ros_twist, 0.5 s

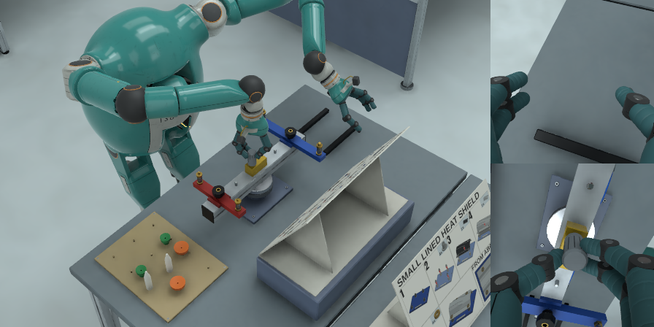R 481 10 190, 0 0 -100, -90 -43 0, 13, tips 0 -15 145, 12 16 145, -12 14 146. L 541 429 99, 70 26 -67, 35 -94 -1, 90, tips 0 54 146, 12 -53 147, -12 -53 146. Base. Camera 1474 -882 1560, -52 45 -73, 68 74 -3

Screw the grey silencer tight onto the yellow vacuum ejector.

right_twist: {linear: {x: -0.001, y: -0.003, z: -0.001}, angular: {x: 0.00, y: -0.01, z: -1.94}}
right_gripper: {position: 0.001}
right_thumb: {thumb_x: 0.000, thumb_y: 0.000, thumb_z: 0.000}
right_index: {index_x: 0.000, index_y: 0.000, index_z: 0.000}
right_middle: {middle_x: 0.000, middle_y: 0.000, middle_z: 0.000}
left_twist: {linear: {x: 0.000, y: 0.000, z: 0.000}, angular: {x: 0.00, y: 0.00, z: 0.00}}
left_gripper: {position: 0.090}
left_thumb: {thumb_x: 0.000, thumb_y: 0.000, thumb_z: 0.000}
left_index: {index_x: 0.000, index_y: 0.000, index_z: 0.000}
left_middle: {middle_x: 0.000, middle_y: 0.000, middle_z: 0.000}
cmd_vel: {linear: {x: 0.000, y: 0.000}, angular: {z: 0.000}}
